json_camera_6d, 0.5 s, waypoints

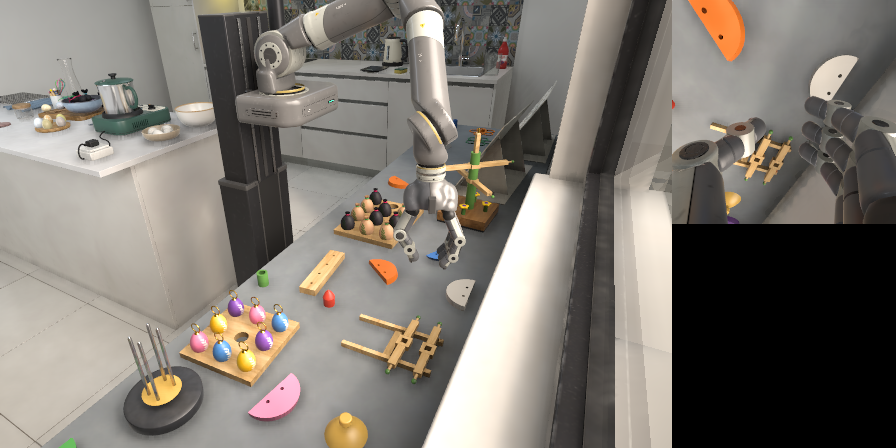R 207 64 950, 6 92 40, 99 -1 -14, 41, tips 0 -33 176, 30 31 178, 0 31 178, -30 30 178. Base. Camera 1451, -3 -88 -48
{"arm": {"position": [0.207, 0.064, 0.950], "rotation": [0.127, -0.402, 0.907, 0.990, -0.007, -0.141], "gripper": 0.041, "thumb": [0.000, -0.033, 0.176], "index": [0.030, 0.031, 0.178], "middle": [0.000, 0.031, 0.178], "ring": [-0.030, 0.030, 0.178]}, "base": [0.000, 0.000, 0.000]}

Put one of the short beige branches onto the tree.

{"arm": {"position": [0.168, 0.164, 0.892], "rotation": [0.465, -0.403, 0.788, 0.883, 0.156, -0.442], "gripper": 0.041, "thumb": [0.000, -0.033, 0.176], "index": [0.030, 0.031, 0.178], "middle": [0.000, 0.031, 0.178], "ring": [-0.030, 0.031, 0.178]}, "base": [0.000, 0.000, 0.000]}
